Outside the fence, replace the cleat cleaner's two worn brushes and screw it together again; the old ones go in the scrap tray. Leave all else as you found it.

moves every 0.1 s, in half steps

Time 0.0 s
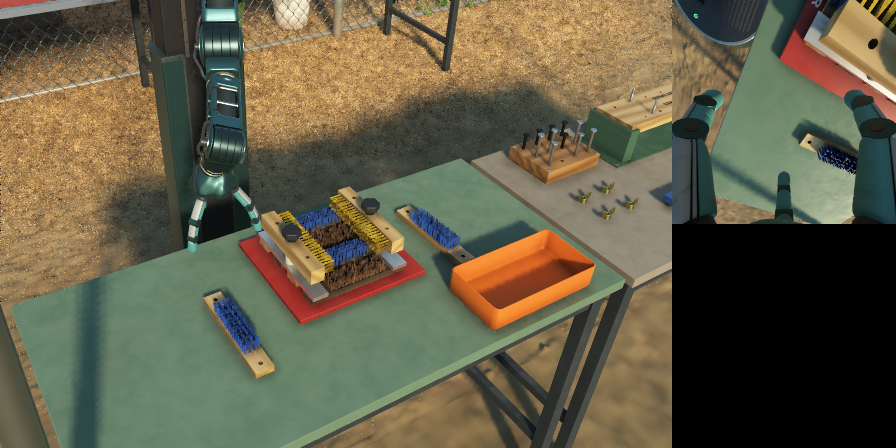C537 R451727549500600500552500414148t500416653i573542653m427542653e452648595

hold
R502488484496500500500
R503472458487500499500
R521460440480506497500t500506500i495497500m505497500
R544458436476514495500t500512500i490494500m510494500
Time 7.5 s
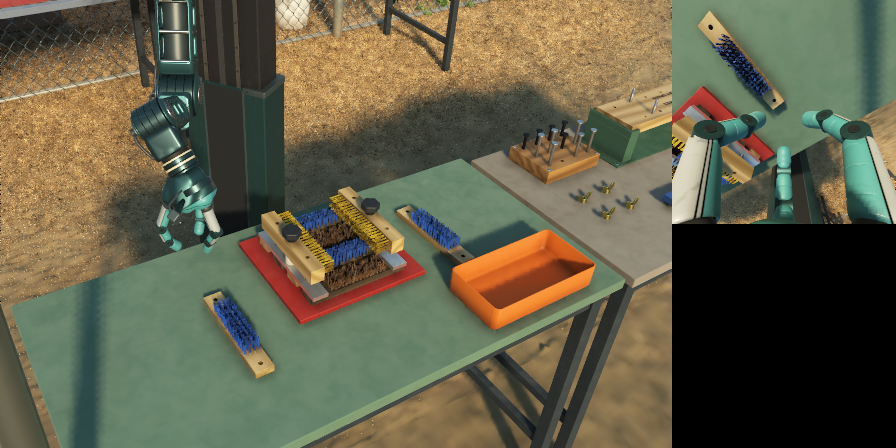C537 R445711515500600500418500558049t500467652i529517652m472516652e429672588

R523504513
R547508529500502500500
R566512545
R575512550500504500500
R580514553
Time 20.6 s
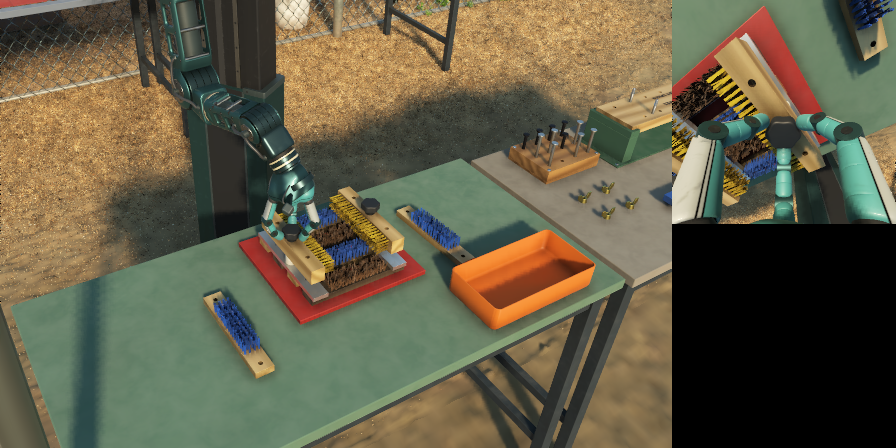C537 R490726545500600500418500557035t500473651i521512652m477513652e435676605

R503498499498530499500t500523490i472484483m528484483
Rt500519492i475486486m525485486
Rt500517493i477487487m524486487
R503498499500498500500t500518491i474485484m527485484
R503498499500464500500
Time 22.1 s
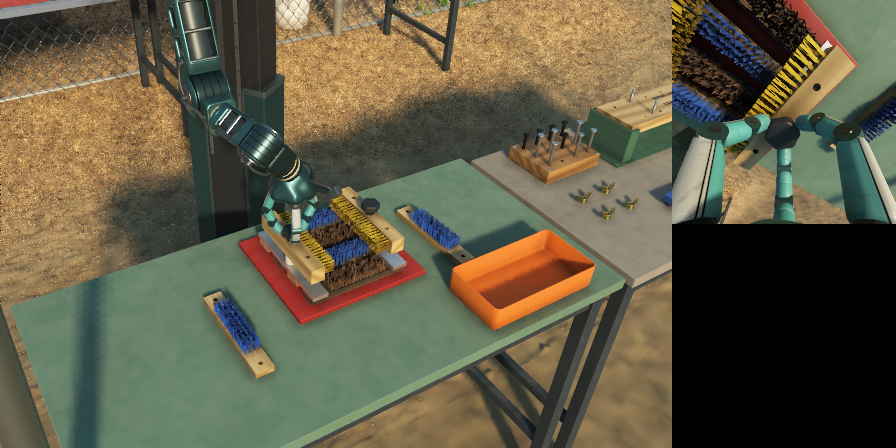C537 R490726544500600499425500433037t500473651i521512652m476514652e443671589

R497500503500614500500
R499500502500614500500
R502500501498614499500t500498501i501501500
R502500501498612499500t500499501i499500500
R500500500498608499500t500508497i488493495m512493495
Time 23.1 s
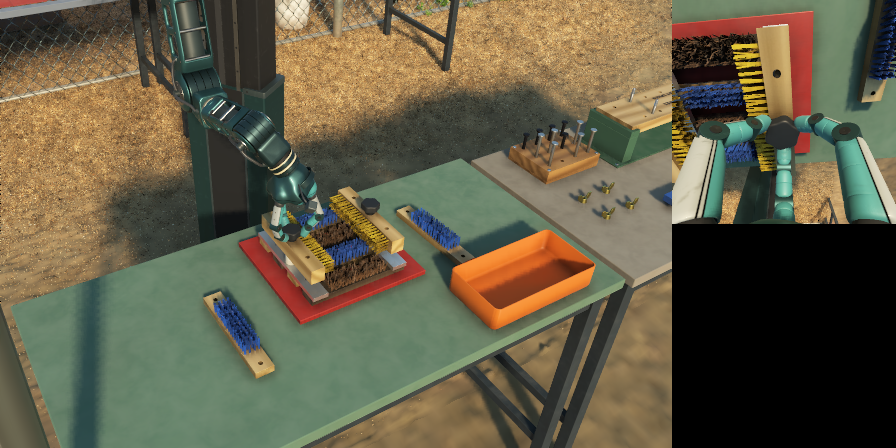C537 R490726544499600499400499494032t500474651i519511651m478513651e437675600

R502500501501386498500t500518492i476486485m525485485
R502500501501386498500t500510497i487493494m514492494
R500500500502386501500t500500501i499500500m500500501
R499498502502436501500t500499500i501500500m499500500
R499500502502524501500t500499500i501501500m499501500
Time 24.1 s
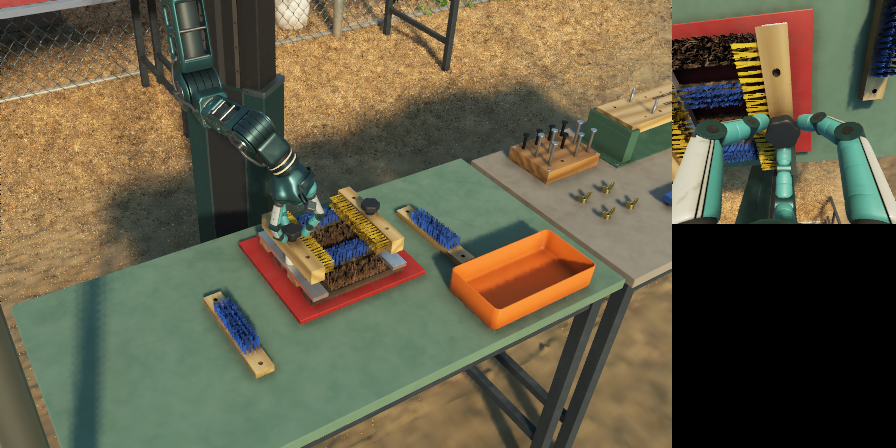C537 R490726544500600500401499516038t500471651i522513652m476514652e437675600

R503500499498612499500t500501500i497498499m504498499
R503498499498570499500t500509497i486492494m514492494
R501498498498486499500t500517492i476486487m523487487
R501500498498418499500t500518492i475486486m525486486
R501498498500392500500t500511495i483490491m517490491
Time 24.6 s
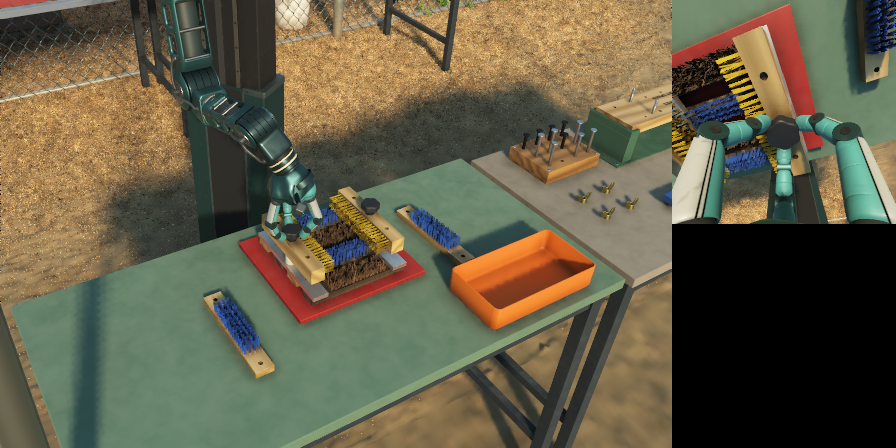C537 R490726545499600499402500518033t500474651i520512651m479512651e435675603

R501498498500386500500t500513494i480489489m520488489
R501498498501384498500t500516493i478487487m522487487
R501498498501386498500t500510496i486492493m514492493
R501498498502386501500t500502499i498499499m502499499
R500498500502420501500t500499500i501500500m499500500
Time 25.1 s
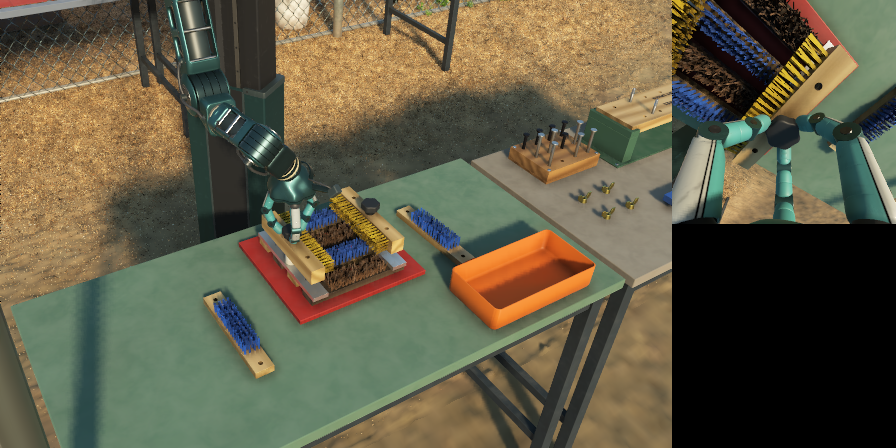C537 R490726544500600499433500426035t500473651i521512652m478513652e443671589

R500498500502504501500t500498500i501501500m499501500
R500500500500580500500
R499500502500610500500
R499498504500614500500
R499500502500614500500
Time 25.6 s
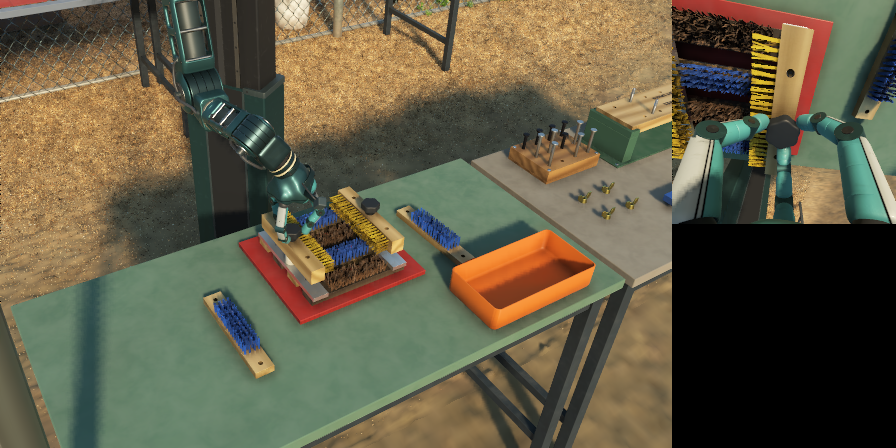C537 R490726544500600500400500492038t500471651i522513652m476514652e438674597

R502502501500612500500t500501502i501501501m503498501
R502500501498610499500
R503498499498596499500t500502501m499501500
R503498499499556497500t500501500i499499500m503499499
Rt500509497i487493495m514492494
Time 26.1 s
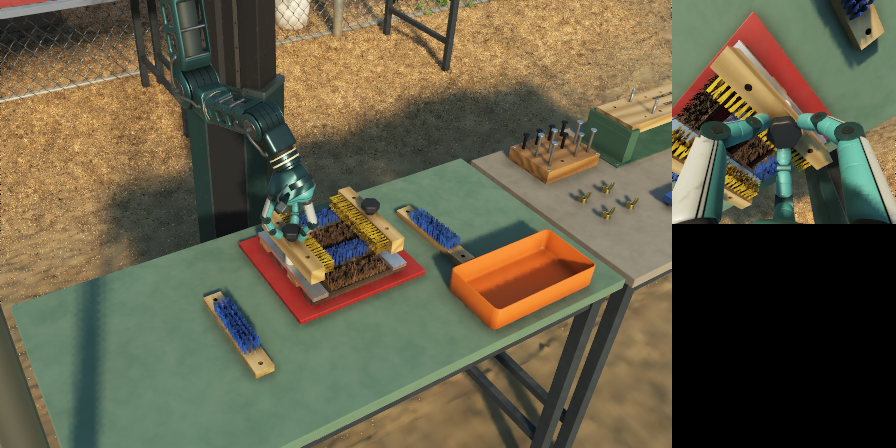C537 R490726544500600500422501562037t500473652i523513652m476514653e434676606

Rt500517493i478487489m524486488
Rt500517492i478487488m523486487
R501500498499486502500t500512495i483490492m518489491
R500500500499448502500t500512495i482490491m519489490
R498500499500410500500m520488490
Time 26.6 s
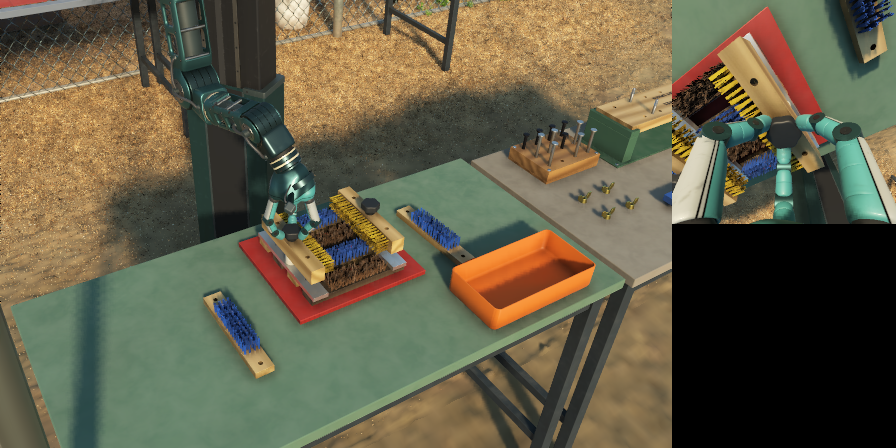C537 R490726545499600499413500549033t500475652i521512652m478513652e435676605

R498502499500392500500t500513494i481489489m521488489
R498500499500388500500t500514494i480489489
R499500497502386501500
R499500497502386501500t500510496i486492493m515491493
R499500497502386501500t500503499i496498498m505497498
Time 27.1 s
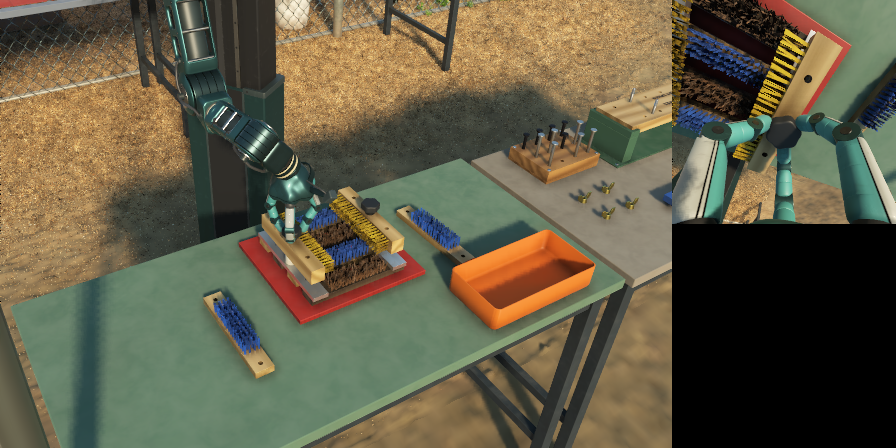C537 R490726545500600499418500443033t500475652i521512652m478513652e440673593

R500500500502406501500t500499500i501500500m499500500
R500500500502486501500t500499500i501501500
R498502499500568500500t500498500i501501500m499501500
R498502499500606500500t500498500i502501500m499501500
R499500502500614500500
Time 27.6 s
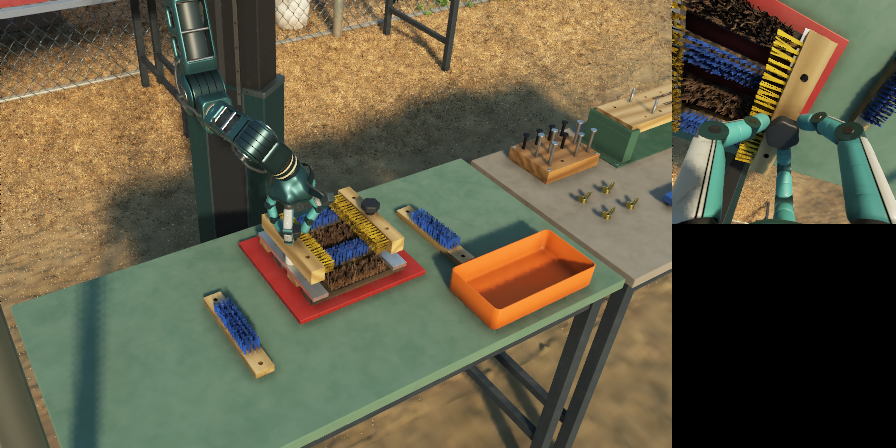C537 R490726544500600500406500467039t500472652i523513652m475514653e440673593

R499500502500614500500
R499500502500614500500t500502501i498499501m503498500
R502500501500610500500t500504501i497498501m504498500
R502500501498594499500i497498500
R502500501498520499500t500504498i495497497m506497497
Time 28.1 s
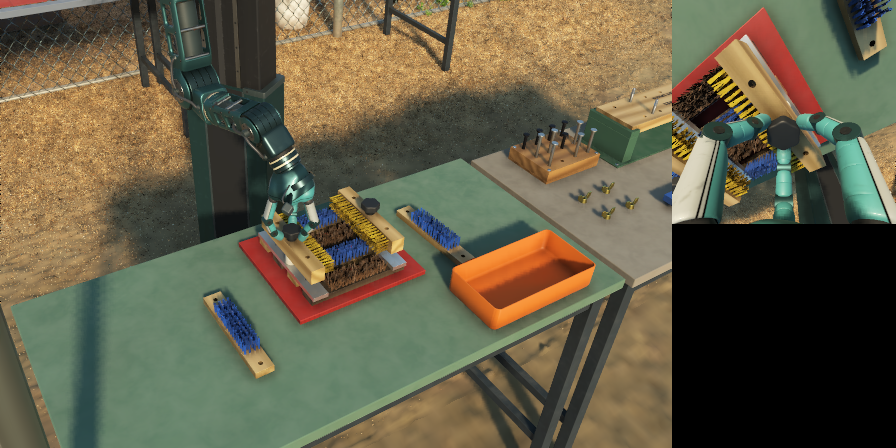C537 R490726544500600500415500552037t500473653i522513653m476514653e435676605

R500500500500440500500t500510495i486492493m515491493
R500500500500398500500i487493493m514492493
R501500498500388500500t500510496i487493494m514492494
R500500500500386500500t500514494i482490491m518490491
R500498500501386498500t500512495i484491492m516491492
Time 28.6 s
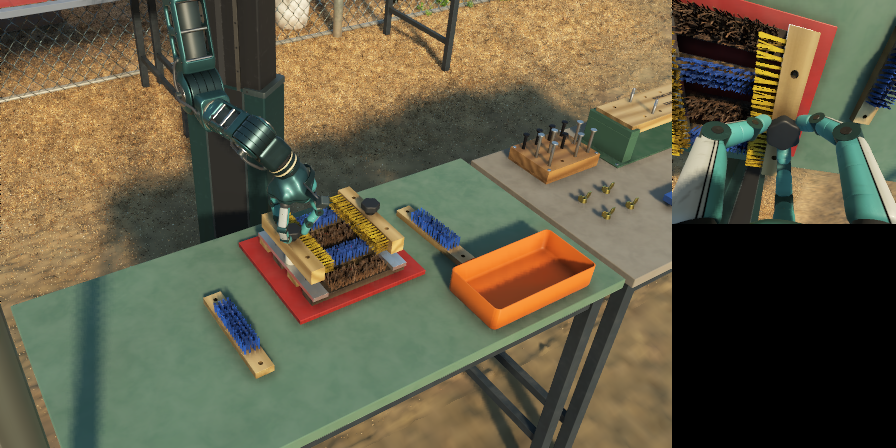C537 R490726544500600499406500465033t500474652i521512652m478513652e438674597

R500498500502384501500t500505499i494497498m506496498
R500498500502396501500t500499500i501500500m499500500
R500498500502470501500t500498500i501501500m499501500
R500500500500556500500t500498500i502501500m498501500
R497500501500604500500t500498500i502501500
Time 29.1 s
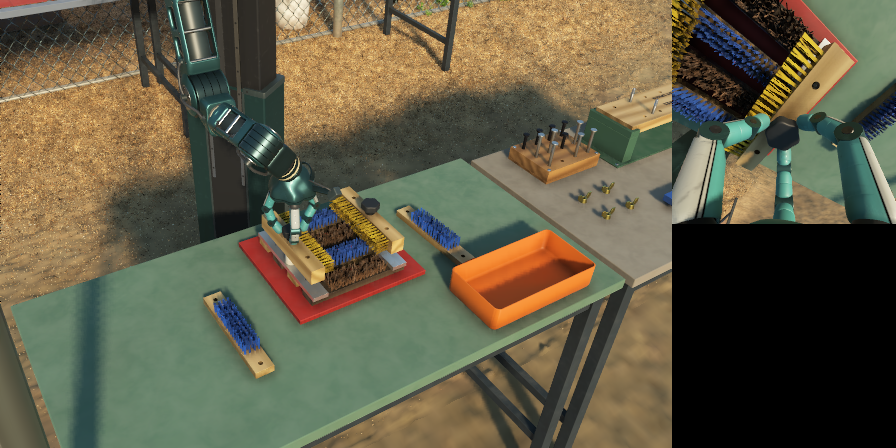C537 R490726544500600500417500444039t500472652i523513652m475514652e442672590

R497500501500614500500
R500500500498614499500
R502500501498612499500t500502500i499499500m502499500
R502500501500612500500t500505500i497498500m504498500
R502500501498604499500
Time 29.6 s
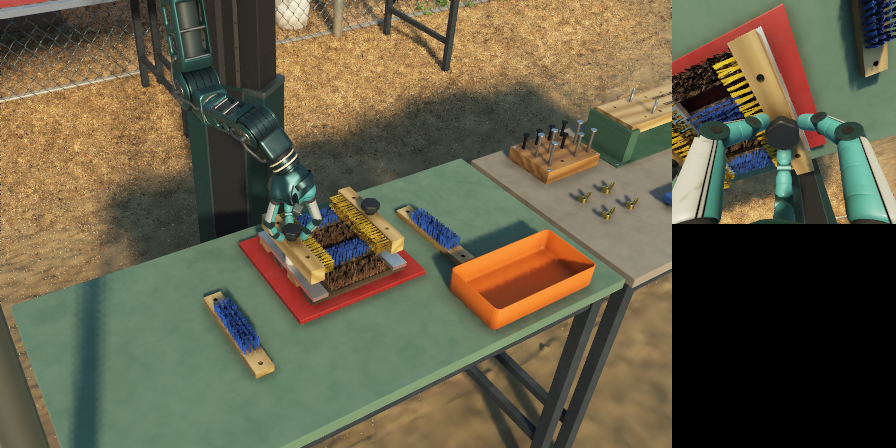C537 R490726544499600500406499534038t500472652i523513652m476514653e435675603

R502500501499536497500t500502499i498499499m503498499
R500500500501452498500t500509496i488493494m515492493
R498500499500404500500t500515493i480489489m521488489
R501500498500390500500t500513495i484491492m517490492
R501500498500386500500t500516493i480489490m520488489
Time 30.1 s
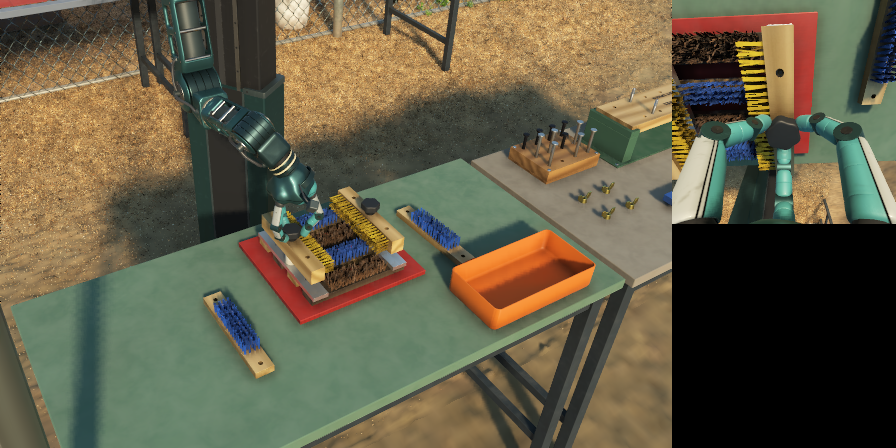C537 R490726544500600500400500490033t500474652i521512651m478512652e437675600

R501498498500384500500t500516493m521488489
R500498500500384500500t500508497i491495496m510494496
R500500500502388501500t500499500i501500500m499500500
R500500500502452501500
R500500500502542501500t500498500i501501500m498501500
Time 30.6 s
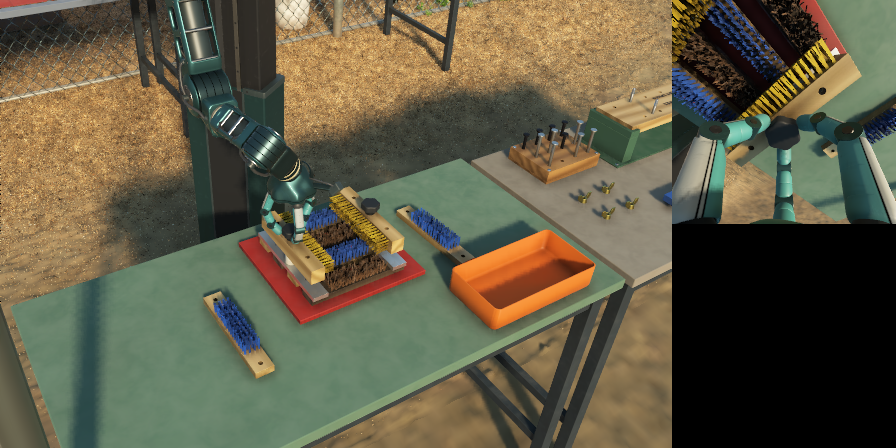C537 R490726544500600499431500427037t500472652i522513651m477513652e444671588

R500500500500596500500i501501500
R499498502500612500500t500499500
R499498502500614500500
R500500500500614500500i501500501
R502502501498612499500t500504501i498499501m503498501
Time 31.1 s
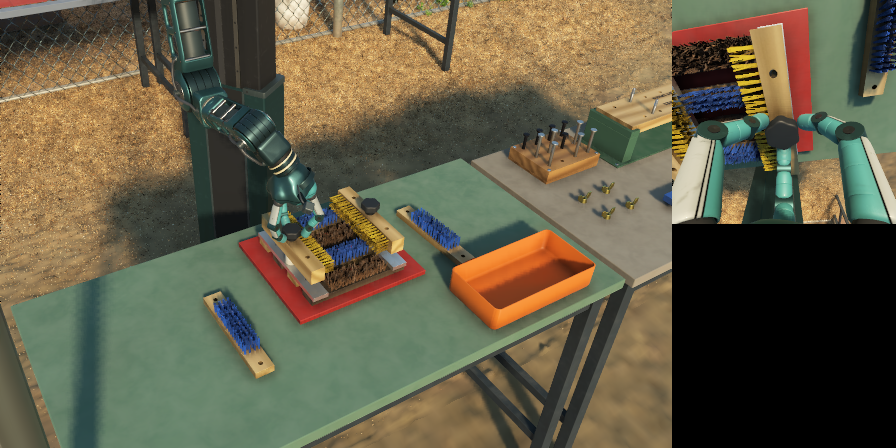C537 R490726544499600500402499521039t500471652i523514652m476514652e437675601

R502500501498608499500
R502498501499580497500t500504500m499500500
R502500501499538497500t500505498i494496498m507496497
Rt500511495i485491493m517491492
Rt500510495
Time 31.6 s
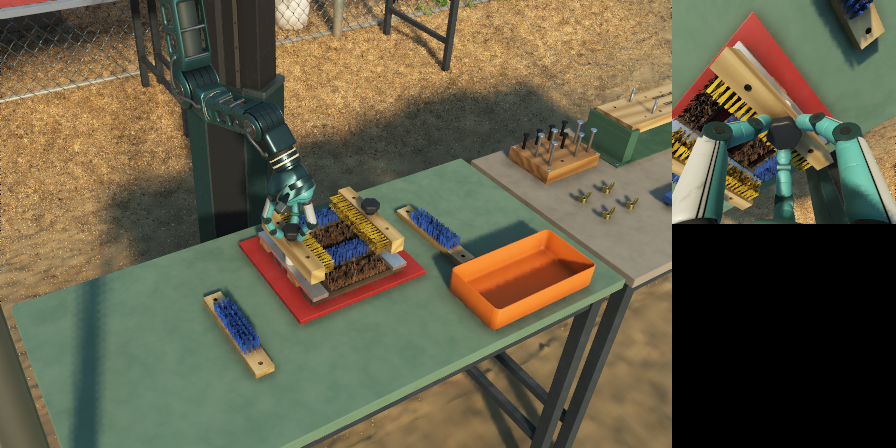C537 R490726544500600500422501562034t500475652i521512652m477513652e434676606

Rt500508497i487493494m514492494
R500500500499472502500t500507497m513493494
R500500500499430502500m513493494
R500500500502402501500t500508497i487493494m514493494
R498500499503390499500t500509496i486492493m515492493
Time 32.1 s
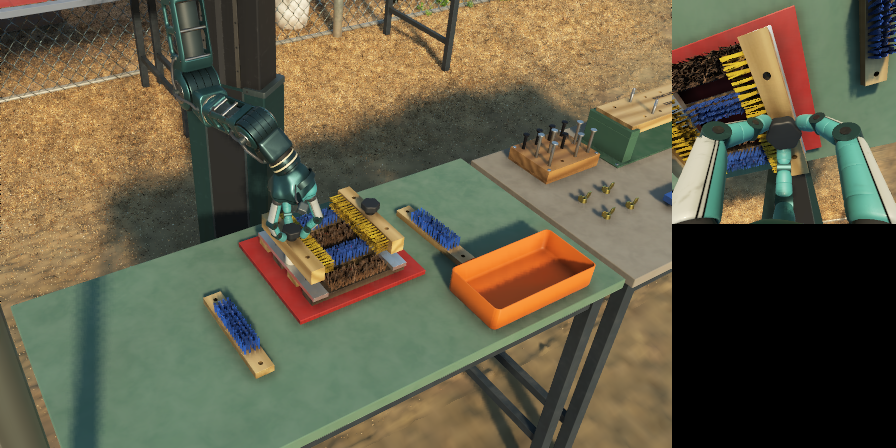C537 R490726544499600500401499515034t500475652i521512652m478513652e436675603

R498500499501386498500t500512495i483491491m517491492
R500500500500386500500t500513494i481490490m519489490
R500500500500386500500t500507498i490495496m510495496
R498500499500386500500t500499500i500500501m500500501
R498500499500436500500i501501500m499501500
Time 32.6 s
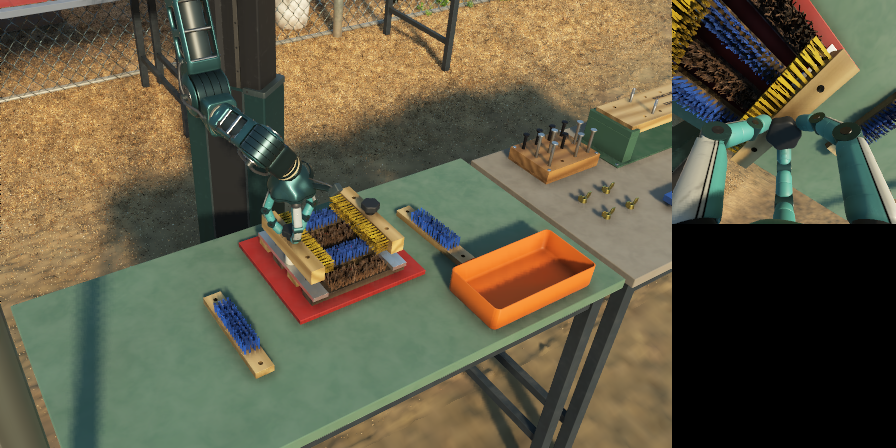C537 R490726544501600499435500424036t500474652i522513653m477513653e443671588

R498500499502524501500t500498500i501501500m499501500
R498500499502590501500t500498500i502501500m498501500
R497500501500612500500t500498500i502501500m498501500
R499500502498614499500
R502500501498614499500
